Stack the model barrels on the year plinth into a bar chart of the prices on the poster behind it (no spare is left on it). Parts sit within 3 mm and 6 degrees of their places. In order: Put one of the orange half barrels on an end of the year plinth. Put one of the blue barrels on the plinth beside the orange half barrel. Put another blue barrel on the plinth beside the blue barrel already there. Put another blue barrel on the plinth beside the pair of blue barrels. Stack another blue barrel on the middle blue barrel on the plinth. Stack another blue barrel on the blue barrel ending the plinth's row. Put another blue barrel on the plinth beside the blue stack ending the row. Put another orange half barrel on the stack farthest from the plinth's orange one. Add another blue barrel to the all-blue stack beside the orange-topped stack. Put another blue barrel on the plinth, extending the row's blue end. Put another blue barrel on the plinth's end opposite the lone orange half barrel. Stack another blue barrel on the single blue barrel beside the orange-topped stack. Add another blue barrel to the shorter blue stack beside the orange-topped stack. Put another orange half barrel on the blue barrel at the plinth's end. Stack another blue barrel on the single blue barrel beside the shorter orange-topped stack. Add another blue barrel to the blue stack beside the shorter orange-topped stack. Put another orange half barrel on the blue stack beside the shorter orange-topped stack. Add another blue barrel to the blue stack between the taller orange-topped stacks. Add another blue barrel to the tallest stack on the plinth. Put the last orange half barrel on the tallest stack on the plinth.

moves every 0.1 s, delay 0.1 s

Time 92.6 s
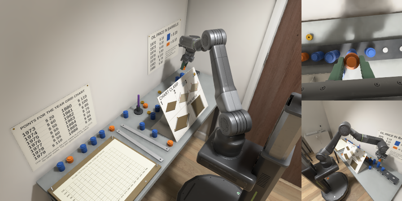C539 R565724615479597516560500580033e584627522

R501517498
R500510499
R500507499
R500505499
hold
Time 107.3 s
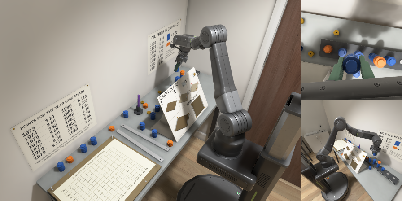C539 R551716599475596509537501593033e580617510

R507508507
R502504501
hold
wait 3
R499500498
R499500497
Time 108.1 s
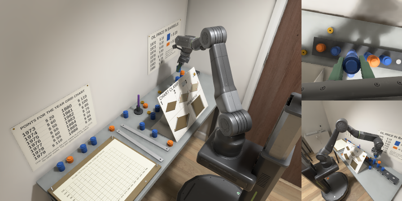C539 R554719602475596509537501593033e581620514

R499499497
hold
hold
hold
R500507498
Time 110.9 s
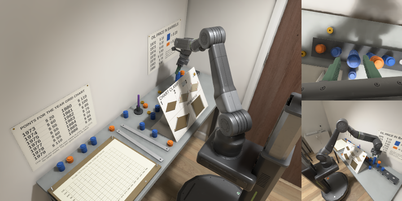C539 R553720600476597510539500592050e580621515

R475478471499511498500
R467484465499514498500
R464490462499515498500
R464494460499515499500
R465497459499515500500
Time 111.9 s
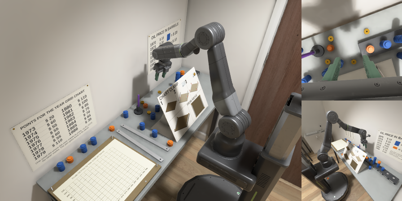C539 R518712560486597519580500560050e569606485

R467507457502514501500
R469507456502514501500
R470508454502514502500
R472509454503514502500
R474510454503514501500
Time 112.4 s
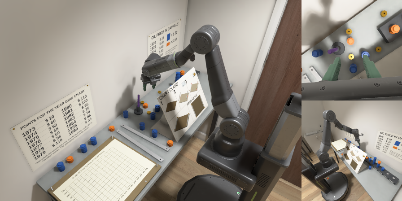C539 R500717535490596526593500537050e561605472

R474512454503514501500
R476513453503515502500
R482515452503516501500
R490515452503516501500
R497518452503517501500
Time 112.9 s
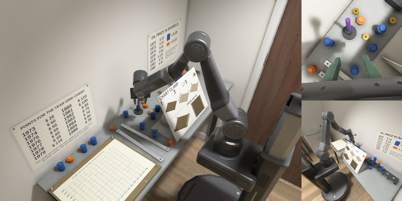C539 R488724509497594534600500509050e552607460

R507519455503518500500
R519520461502518500500
R530521469501517500500
R538522475500516500500
R539522481500514500500
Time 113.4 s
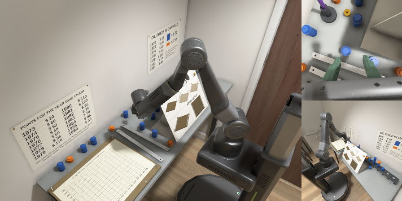C539 R497735488509592538597500477050e546609449

R535521487499510501500
R526519492499506500500
R515514496500504500500
R506509499
hold
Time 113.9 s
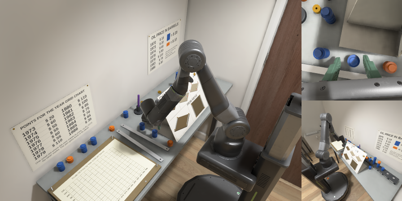C539 R511745483514592536593501463050e544611447

R502500500499500500500
hold
hold
R501508499
R502517498
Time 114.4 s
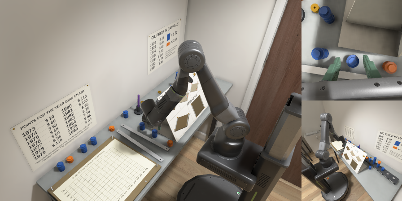C539 R511746483514593535593500463050e543611447

R502524497
R501525498
R500521500
R500514501
R501507500
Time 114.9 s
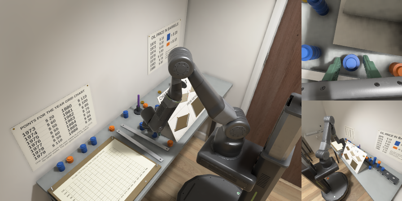C539 R511758482514592535593500463050e534619448

R501503500
hold
hold
R501499500500500500460
R501499500500500500460
R501499500500500500460
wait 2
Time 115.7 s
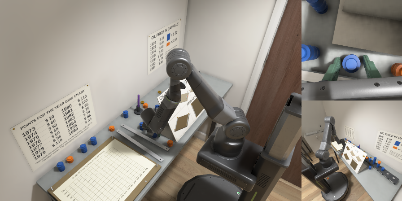C539 R511760482514592535593500463050e532620448

R501499500500500500467
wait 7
R502500501
hold
hold
hold
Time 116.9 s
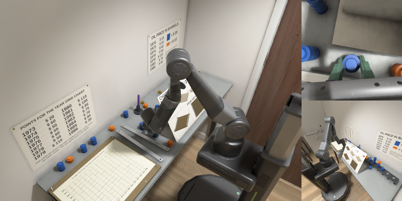C539 R512760482514592535593500463032e532620448

R501490501500500501500
R500480501
R497472502500499501500
R490467505
R478467511499498500500
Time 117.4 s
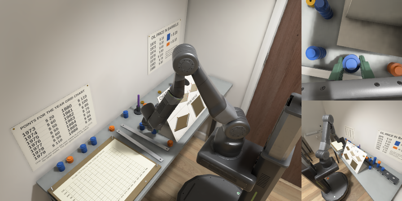C539 R510751483513593535593501464032e538615448

R467471517499497500500
R462475523499495500500
R464476527498494501500
R471476533498493501500
R480477539498491501500
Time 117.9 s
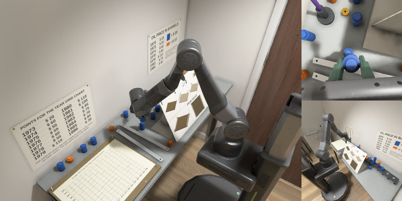C539 R492736494509594533596500472032e543612452

R493479544498490501500
R504480546498489501500
R514481545498489501500
R520483544499489501500
R524483544499489500500
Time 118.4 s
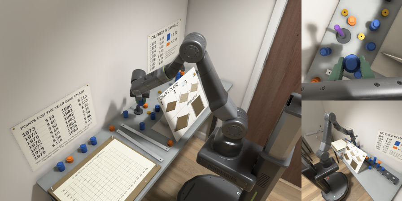C539 R491725518502595530600501491032e548610464

R526484545499490500500
R528485546499490500500
R530486546500490500500
R529488546500490500500
R528490546500490499500
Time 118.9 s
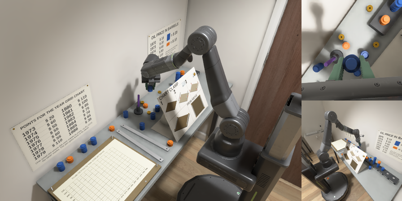C539 R505717544496596528599501511032e559607474

R528491545501490499500
R529491543501490500500
R532492542501491500500
R533494541501491500500
R532495540501490500500
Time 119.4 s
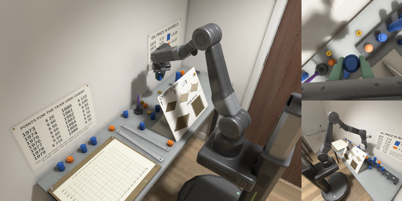C539 R521713569491596527596501529032e566607486

R531495540501490500500
R533496541502491500500
R535499542502491501500
R535501542502490501500
R534503541502490500500
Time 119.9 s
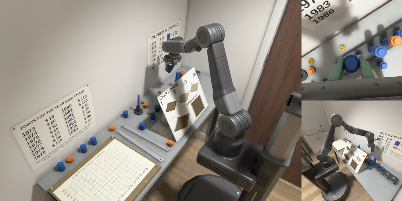C539 R538712593485595527589501546032e573611498

R535504539502490500500
R538506537501490501500
R538507536501490501500
R537508536502490501500
R534510535502490501500
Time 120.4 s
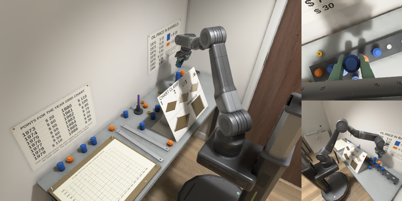C539 R558716615479594525578501563032e581620515

R534513534502491501500
R533518532502491501500
R533522531502491501500
R531528528502491501500
R527532523501492501500
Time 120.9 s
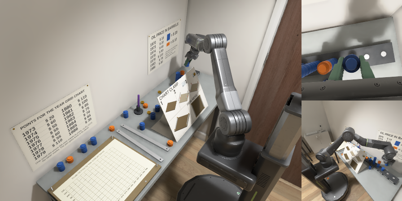C539 R576726634472593523565501576032e590636531

R519533516501495501500
R511530510501497501500
R505522504
R503513501
R501505499
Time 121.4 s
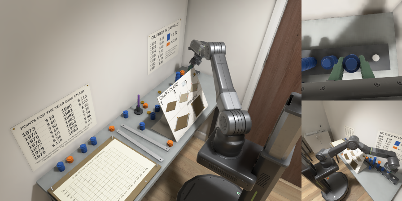C539 R583742641469593522559501580032e595652541

hold
hold
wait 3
R499498498
R499498497
hold
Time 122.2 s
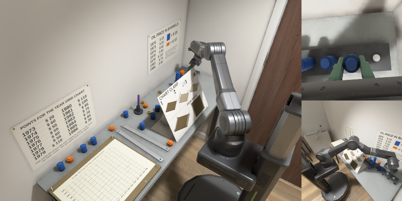C539 R583743641469593522560501580032e595653542

hold
hold
R501505500501500500500
R502512501
R501516501501500500500
R501515500
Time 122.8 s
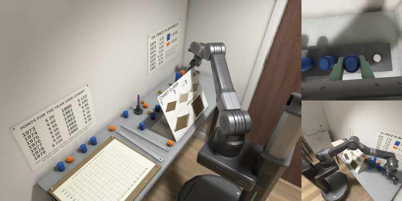C539 R583746641469593522560500580032e595654542

R501512499
R501508499
R501505499
R501503499
hold
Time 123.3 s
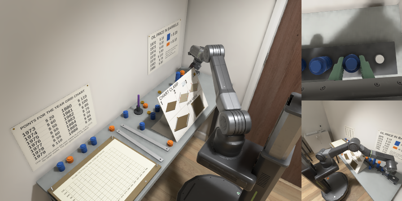C539 R584752642469592523559500580032e595657544

hold
R500499499
hold
hold
hold
R500499499500500500517
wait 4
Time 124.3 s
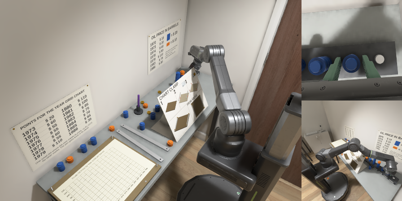C539 R584752642469592523560500580049e595658544

hold
R500495498
R501486498
R501477498
R501470496501498500500
R499472492501494501500
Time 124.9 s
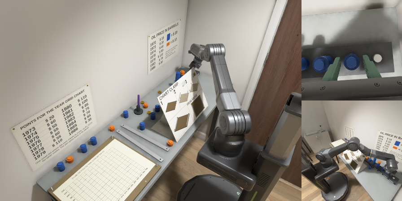C539 R584747641469592523560500580049e596655543

R498480486501489501500
R496490478501485502500
R493496465501483503500
R491497455501483503500
R491497449501484502500
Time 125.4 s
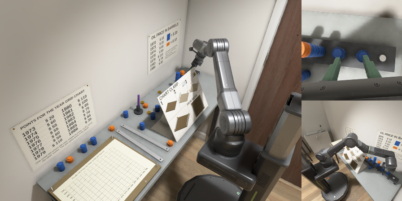C539 R582739632462591517541500591049e597644537

R492498446501484502500
R491500446500483503500
R489500449500482503500
R487501455500482503500
R487504463499483503500
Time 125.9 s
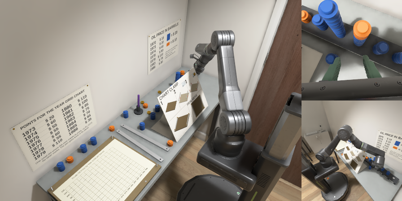C539 R578739604454589505510499599049e598629526

R488509472499485503500
R491513480499489502500
R495513488500494501500
R499510494500497501500
hold
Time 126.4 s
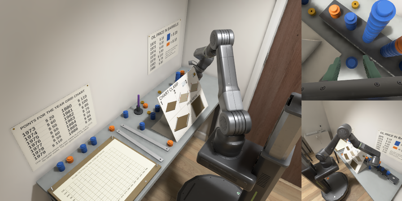C539 R572744590451587494487500599049e596628526

R501500499
R500499499
hold
R500503499
R500511499
R500519498
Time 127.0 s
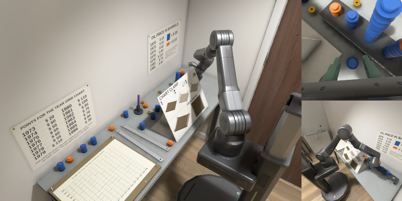C539 R572746590450586493486500599049e596629527

R499524498
R499524498
R500520498
R500513499
R500506500
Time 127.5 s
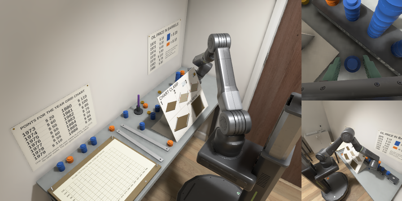C539 R572758589450586493486500599049e595636532

R500502499
hold
hold
R500499499500500500460
R500499499500500500460
R500499499500500500460
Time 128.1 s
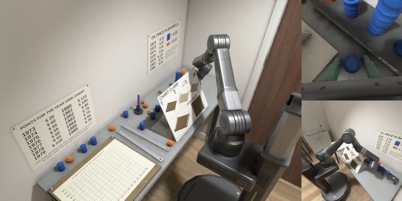C539 R572760590450586493486500599049e595637533

hold
R500499499500500500465
hold
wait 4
R501490499
R501481499
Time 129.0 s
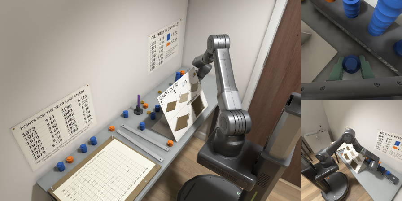C539 R572760590450586493486500599033e595637533

R502471500500501500500
R504466505500503499500
R508467514500507499500
R511472523500511500500
R514477533500515500500
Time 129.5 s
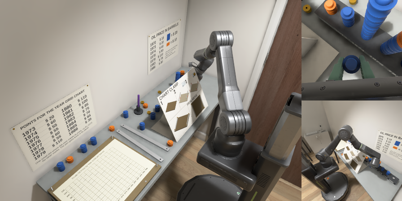C539 R574746593451587495491500600033e597630527

R515480541500516500500
R517484545500516500500
R519487547501515500500
R518490548501514500500
R516492548501514500500
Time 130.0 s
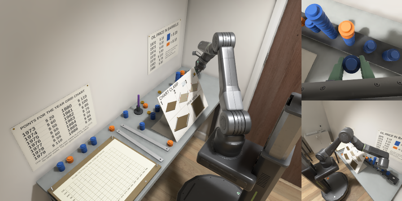C539 R582736616451587509520501598033e601634531

R514498547501515501500
R514503547501515501500
R514507546501516500500
R513509543501516500500
R510512535501513500500
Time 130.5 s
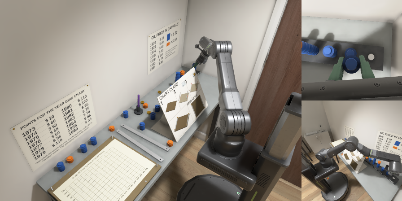C539 R590736642455587522546501589033e604652542

R507515525501510500500
R504514513501506500500
R501510504
R500504500
R500500499500501500500
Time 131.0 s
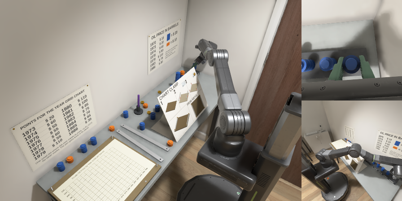C539 R593743655459587529559501581033e604666548

R500499499
hold
R500500498
R499504499501500500500
R499509501
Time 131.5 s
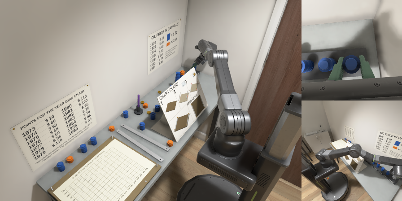C539 R593744655460587529560501580032e604667548

R500513501
R501514499501500500500
R501511499
R500507499
R500504499
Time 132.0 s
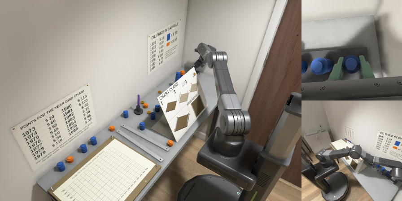C539 R593751655460586531560500580032e604670549

R500503499
R500501499
hold
hold
R500499499500500500517
hold
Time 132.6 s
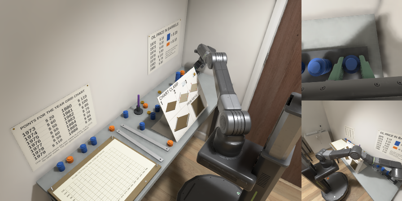C539 R593752656460586531560500580032e604672549

hold
hold
R501493498
R501484498
R498475496
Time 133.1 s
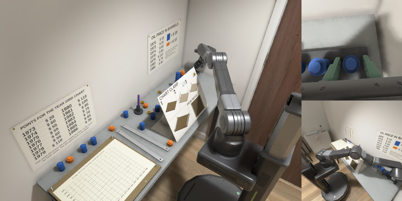C539 R593751656460586531560500580049e604671549

R492470493
R482468488499500500500
R471470482
R463474477499500499500
R460478473
